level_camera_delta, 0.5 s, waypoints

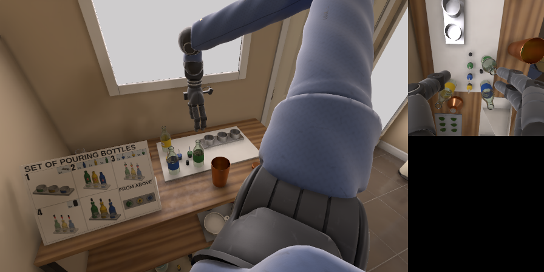R -38 454 731, 1 100 0, 33 -1 -95, 91, tips 0 -63 177, 15 51 178, -15 51 178. Base. Head -57 36. Camera 703, 0 59 80, 100 0 0

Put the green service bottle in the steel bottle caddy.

R511532459499458501467t500520500i500485500m500485500 B500500500 E501500
